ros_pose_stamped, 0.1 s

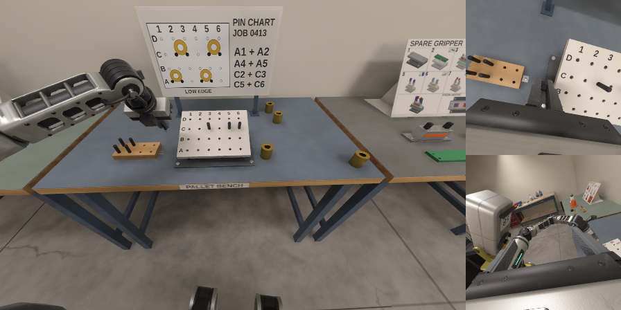R 379 -107 520, -31 94 -16, 95 28 -15, 110. L 546 290 143, 51 9 -85, 16 -99 0, 11. Base. Head 6 44. Camera 122 9 435, 71 7 -70, 10 -99 0
right_pose: {position: {x: 0.3788, y: -0.1066, z: 0.5199}, orientation: {x: -0.491, y: -0.580, z: -0.341, w: 0.553}}
right_gripper: {position: 0.1100}
left_pose: {position: {x: 0.5456, y: 0.2901, z: 0.1431}, orientation: {x: -0.959, y: -0.077, z: -0.270, w: 0.023}}
left_gripper: {position: 0.0107}
base: {forward: 0.0000, left: 0.0000, turn_left: 0.000}
head: {pan: 0.104, tilt: 0.770}

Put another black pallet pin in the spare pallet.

right_pose: {position: {x: 0.3789, y: -0.1067, z: 0.5199}, orientation: {x: -0.491, y: -0.580, z: -0.341, w: 0.553}}
left_pose: {position: {x: 0.5579, y: 0.2402, z: 0.1536}, orientation: {x: -0.948, y: -0.077, z: -0.308, w: 0.024}}
left_gripper: {position: 0.0000}
base: {forward: -0.0001, left: 0.0000, turn_left: 0.000}
head: {pan: 0.106, tilt: 0.767}
